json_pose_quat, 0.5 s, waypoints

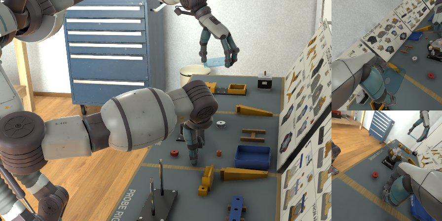R 728 -188 19, -1 0 -100, -7 100 0, 3, tips 22 42 152, 24 76 153, 9 54 86. L 733 296 176, 0 0 -100, -90 43 0, 88, tips 22 -4 153, 34 -112 154, 9 -111 154. Base. Camera 950 -1467 691, -21 90 -37, 98 22 -4
{"right": {"position": [0.728, -0.188, 0.019], "rotation": [0.003, 0.037, -0.999, 0.000], "gripper": 0.003, "thumb": [0.022, 0.042, 0.152], "index": [0.024, 0.076, 0.153], "middle": [0.009, 0.054, 0.086]}, "left": {"position": [0.733, 0.296, 0.176], "rotation": [0.000, 0.536, -0.844, 0.001], "gripper": 0.088, "thumb": [0.022, -0.004, 0.153], "index": [0.034, -0.112, 0.154], "middle": [0.009, -0.111, 0.154]}, "base": [0.000, 0.000, 0.000]}

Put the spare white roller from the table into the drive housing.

{"right": {"rotation": [0.003, 0.038, -0.999, 0.001], "gripper": 0.009, "thumb": [0.021, 0.038, 0.153], "index": [0.024, 0.079, 0.154], "middle": [0.009, 0.054, 0.087]}, "left": {"gripper": 0.073, "thumb": [0.022, -0.030, 0.152], "index": [0.033, -0.099, 0.155], "middle": [0.009, -0.099, 0.153]}}
